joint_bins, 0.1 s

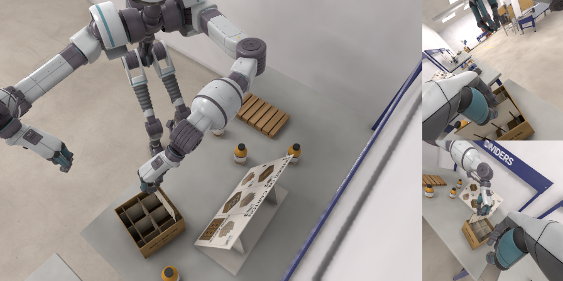R joints 89 69 -17 94 94 -98 -20, 660 -521 376, 0 -1 -100, 76 65 -1, 14, tips 22 41 153, 34 75 155, 9 75 155. L joints 128 7 -93 70 114 -52 -24, 788 -275 228, 0 -8 -100, -14 99 -8, 0, tips 22 -48 153, 33 -68 155, 8 -67 154. Torso joints 374. Base. Camera 1318 -330 1213, -51 27 -82, 46 89 1

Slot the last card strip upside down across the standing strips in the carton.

128 128 128 128 128 128 128 30 128 128 128 128 128 128 128 128 128 127 128 128 129 127 129 128 0 128 128 128 128 128 128 128 128 128 128 128 128 128
